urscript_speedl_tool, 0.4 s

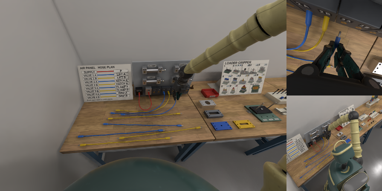R 260 524 548, -1 99 10, 100 0 7, 12. Head 6 43. Camera 609, 0 68 73, 100 0 0

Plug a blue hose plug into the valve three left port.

speedl(in_tool([0.026, 0.001, 0.004, 0.00, 0.01, -0.01]), a=5)
rq_move(255)
set_head([0.00, 0.00])
